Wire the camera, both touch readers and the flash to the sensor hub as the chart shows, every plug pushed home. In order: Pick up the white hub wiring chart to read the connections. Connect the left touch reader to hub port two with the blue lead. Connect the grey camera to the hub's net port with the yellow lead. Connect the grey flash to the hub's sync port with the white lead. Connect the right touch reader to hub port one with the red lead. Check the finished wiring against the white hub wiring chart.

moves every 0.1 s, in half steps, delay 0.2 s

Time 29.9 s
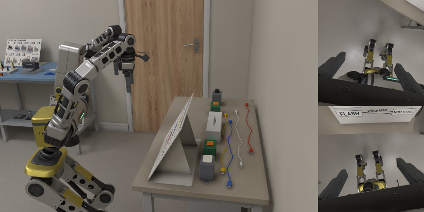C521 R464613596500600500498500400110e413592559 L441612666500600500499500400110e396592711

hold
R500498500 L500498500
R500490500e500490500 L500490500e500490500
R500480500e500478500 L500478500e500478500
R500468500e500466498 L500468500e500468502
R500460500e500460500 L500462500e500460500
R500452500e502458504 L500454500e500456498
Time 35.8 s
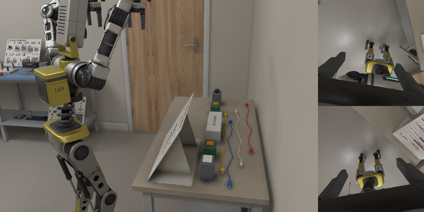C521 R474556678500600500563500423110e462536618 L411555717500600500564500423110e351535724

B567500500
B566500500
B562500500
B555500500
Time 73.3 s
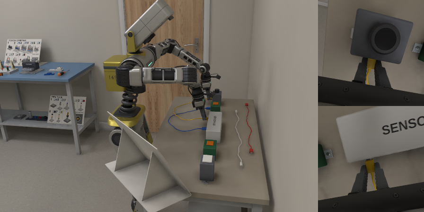C521 R562690671526596494478500402017e533605611 L581691752516599496478500403017e516602784

R527508494 L526506496
hold
hold
R518506496 L514504499
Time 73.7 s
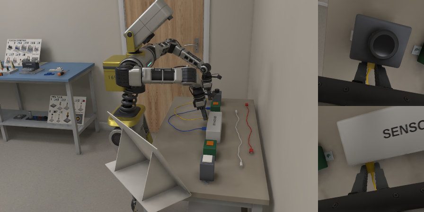C521 R563690671525597494478500402017e532606612 L582691752516599496478500402017e518602783

R510504498 L506502501
R506502499 L502500500
R500502500 L498500500
L498500500
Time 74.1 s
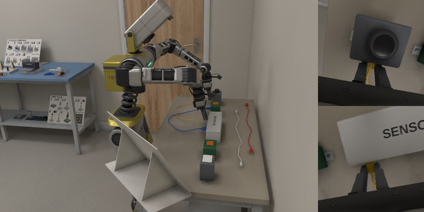C521 R563690671526596494478500402017e533606611 L582691752516599496478500403017e516602783

hold
hold
R500502500500500498517 L498500500500500500517
hold
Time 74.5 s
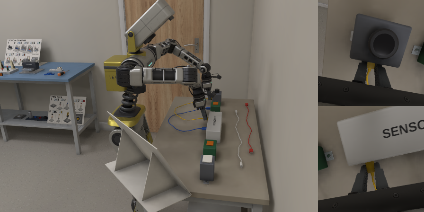C521 R563690671526596494478500402017e533605611 L582691752517598496478500403017e516603784

R500500500500500500500
hold
R496478501 L496476501
R488436503 L488434503
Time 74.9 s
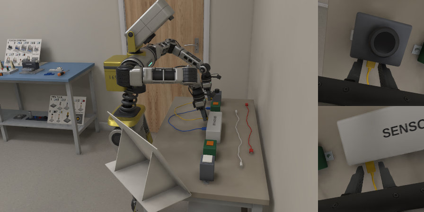C521 R563690671527596494478500402034e533605611 L581691752517598496478500402034e515602784

R487410497502508500500 L488408501500488500500
R495410487504520501500 L495410497498468502500
R507432459505532503500e496454462 L512432487499454504500
R519458426505540503500 L527460474499452504500
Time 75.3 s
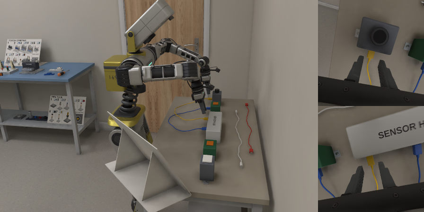C521 R561674670527596494472501404034e533596607 L580674752517598497488499401034e509601787

R525482400505542503494 L535480464498458502494
R526494394507538503500 L538492461498464502500
R526498394504536501500 L538498459498466502500
R526498394504536501500 L538502459498466502500
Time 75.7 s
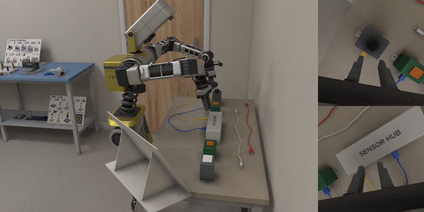C521 R566668651522597491445505416028e530591592 L586668746515599501520498402028e518599782

R527500392505538503500 L536502459498468502500
R527502392505538503500 L536500461498468502500
R526502394505536503500 L538498461498468500500
R526502396504536501500 L538500461498468500500e548492457
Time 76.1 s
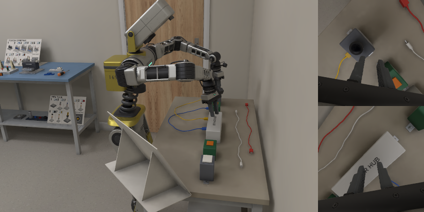C521 R571668628518598489424506435028e525591577 L594669737512599504543498410028e529597775

R526500394504536501500 L538500461500468502500e547492453
R526500394504536501500 L538498459500468502500e545496451
R526500394504536501500 L536500459498468502500e542498450
R526500394505536503500 L536500459498468500500
